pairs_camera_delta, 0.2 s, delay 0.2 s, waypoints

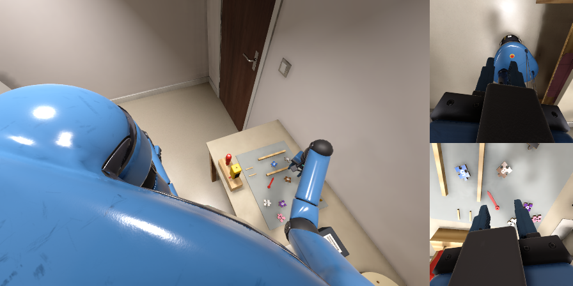R 412 141 792, 0 53 85, 65 64 -40, 44. L -306 99 810, 0 52 85, 99 -13 8, 26. Base. Camera 930, 0 -52 -85

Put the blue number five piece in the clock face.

R: position x=+2 y=+14 z=+28 rotation rx=+0.6 ry=+1.8 rz=+3.1 | L: position x=+0 y=+1 z=+0 | base forward=+0 left=+0 turn_left=+0.0
